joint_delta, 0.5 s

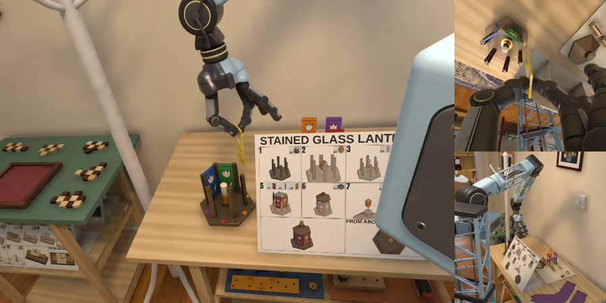R joints 31 69 39 99 116 -49 -32, 685 -60 268, -16 -7 -98, -23 -97 10, 0, tips 0 -12 175, 30 94 176, 0 9 177, -30 100 175. Torso joints 884. Camera 143 308 680, 69 -42 -60, -59 -79 -13

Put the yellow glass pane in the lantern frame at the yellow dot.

R489514496489498509519500t500510496i500500500m500484492r500500500
